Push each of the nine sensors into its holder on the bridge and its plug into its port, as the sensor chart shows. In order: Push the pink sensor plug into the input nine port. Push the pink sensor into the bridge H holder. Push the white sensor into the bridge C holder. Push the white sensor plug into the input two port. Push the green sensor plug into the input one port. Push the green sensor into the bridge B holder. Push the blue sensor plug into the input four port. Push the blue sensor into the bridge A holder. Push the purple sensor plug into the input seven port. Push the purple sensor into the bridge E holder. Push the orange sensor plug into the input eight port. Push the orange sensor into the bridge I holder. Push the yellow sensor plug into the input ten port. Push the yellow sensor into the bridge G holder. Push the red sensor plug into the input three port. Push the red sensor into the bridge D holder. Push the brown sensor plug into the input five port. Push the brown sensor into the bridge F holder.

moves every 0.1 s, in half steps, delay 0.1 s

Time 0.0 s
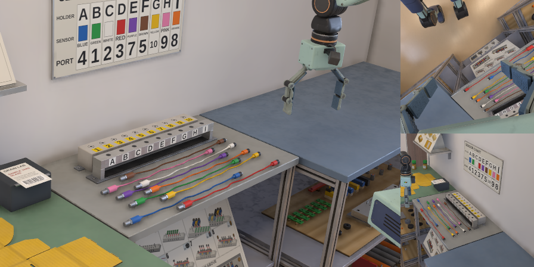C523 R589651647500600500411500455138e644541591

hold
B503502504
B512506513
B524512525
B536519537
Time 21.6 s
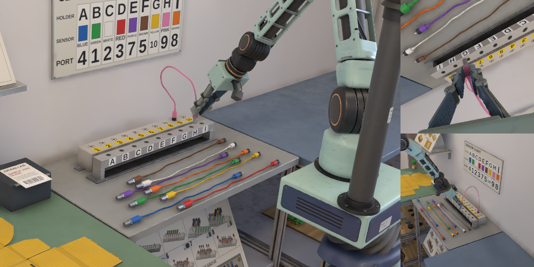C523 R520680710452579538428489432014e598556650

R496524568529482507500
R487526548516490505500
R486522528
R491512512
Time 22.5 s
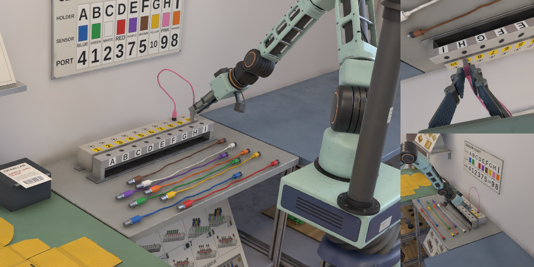C523 R517685722445571545434496425014e602566663

R499502498
hold
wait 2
R498510496499500498500
R497518495498500496500
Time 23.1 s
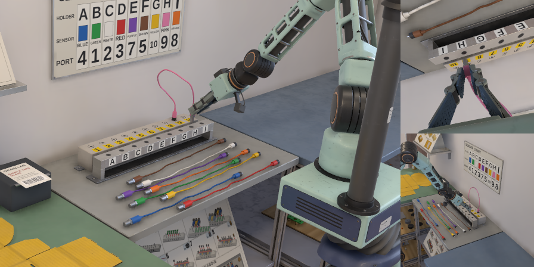C523 R517685722445571545434496425014e602566663

R498518496
R501514497
R502512499
R500512500
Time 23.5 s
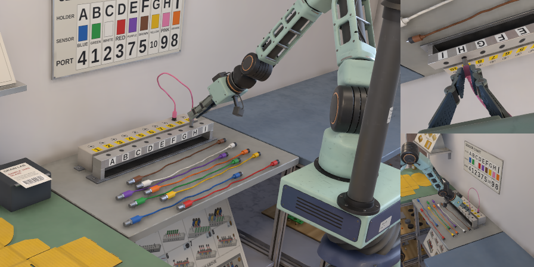C523 R517689721446572544434496425014e600567664

R498514501
R500516500
R500518500
R502520499
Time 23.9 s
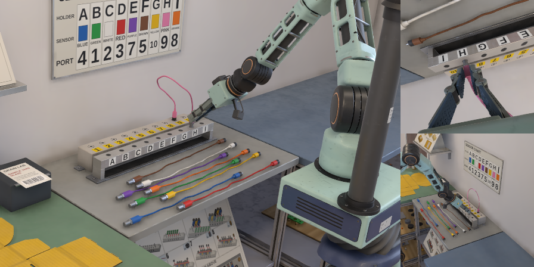C523 R517691721446571544434497425014e600569666

R502520499
R501526497
R501530497
R501534497
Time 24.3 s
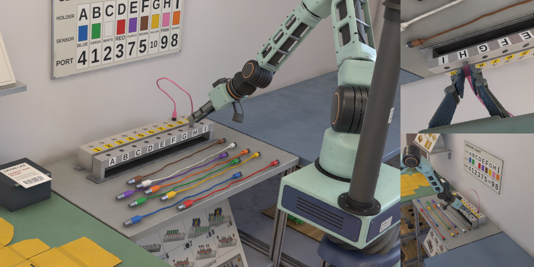C523 R517692721445570546434497425014e600571667

R503536496
R503532496
R501522497
R501512497
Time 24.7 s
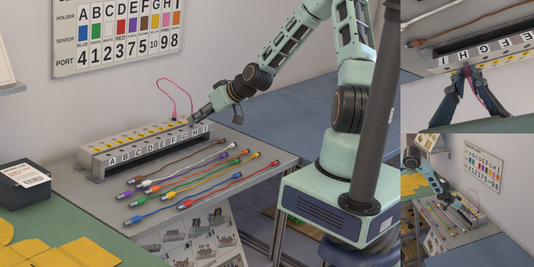C523 R517693721444569546434497425015e601572668

R501506497
R501502497
hold
hold
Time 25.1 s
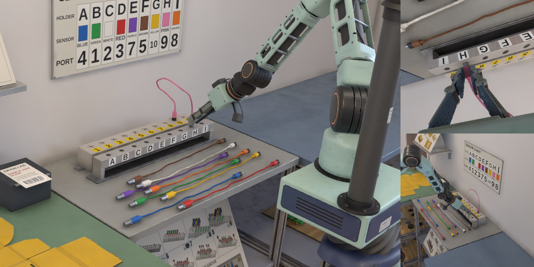C523 R517693721446571545434497425014e599570667

hold
R499490498
R501478497
R499470498
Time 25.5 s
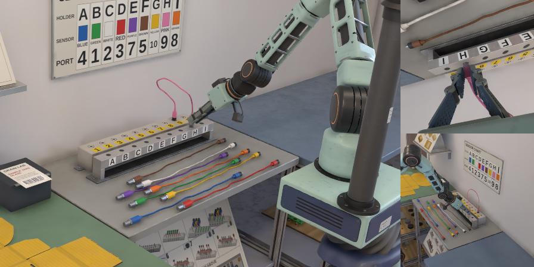C523 R517692721446572544434497425014e599569665

R499470498
R501478502
R501484502
hold
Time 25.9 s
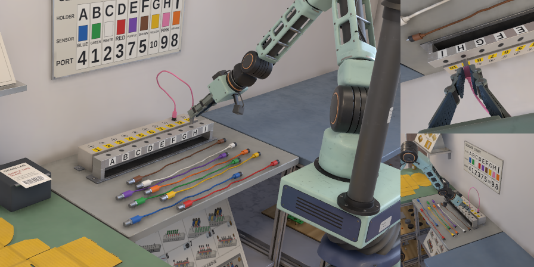C523 R517686721446572544434497425014e600566662

R498498501
hold
hold
hold
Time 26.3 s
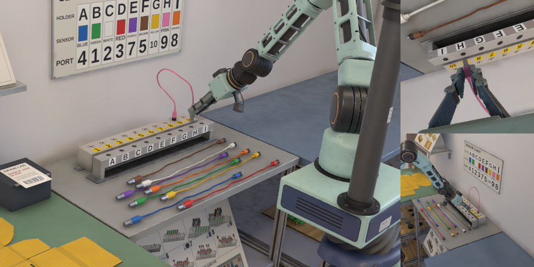C523 R517685721446572544434496425014e600565662

R502510499502500499500
R502520499
R502522499502500499500
R501516502
